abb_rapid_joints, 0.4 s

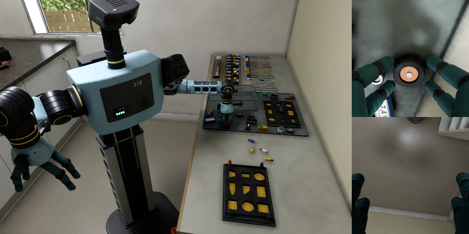R joints 144 84 -111 124 114 -114 -11, 328 -334 402, 0 0 -100, 57 82 0, 112, tips 19 -66 131, 19 66 131, -19 66 131, -19 -66 131. L joints -49 10 62 113 -134 91 -77, 70 546 31, 0 0 -100, 87 -49 0, 40, tips 19 28 131, 19 -28 131, -19 -28 131, -19 28 131. Torso joints 762. Base. Camera 874 -287 881, -69 44 -58, 57 82 -5
T_ROB_R: MoveAbsJ [144.1,83.6,-111.3,123.5,114.0,-113.5,-11.2], vmax, fine, tool0;
T_ROB_R: g_MoveTo 111.7;
T_ROB_R: Set_thumb [18.6,-65.9,131.1];
T_ROB_R: Set_index [18.6,65.8,131.2];
T_ROB_R: Set_middle [-18.6,65.8,131.2];
T_ROB_R: Set_ring [-18.6,-65.7,131.2];
T_ROB_L: MoveAbsJ [-48.7,10.1,62.1,112.5,-134.0,91.3,-77.0], vmax, fine, tool0;
T_ROB_L: g_MoveTo 40.1;
T_ROB_L: Set_thumb [18.6,28.0,131.3];
T_ROB_L: Set_index [18.6,-28.3,130.9];
T_ROB_L: Set_middle [-18.6,-28.3,130.9];
T_ROB_L: Set_ring [-18.6,28.2,130.9];
Set_torso [762.2];
Set_base [0.0,0.0,0.0];

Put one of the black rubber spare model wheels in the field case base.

T_ROB_R: Set_thumb [18.6,-65.8,131.2];
T_ROB_R: Set_index [18.6,65.7,131.2];
T_ROB_R: Set_middle [-18.6,65.7,131.2];
T_ROB_L: MoveAbsJ [-48.6,9.9,61.7,112.2,-134.4,90.8,-77.1], vmax, fine, tool0;
T_ROB_L: g_MoveTo 39.0;
T_ROB_L: Set_thumb [18.6,25.6,131.3];
T_ROB_L: Set_index [18.6,-25.8,130.9];
T_ROB_L: Set_middle [-18.6,-25.8,130.9];
T_ROB_L: Set_ring [-18.6,25.8,130.9];
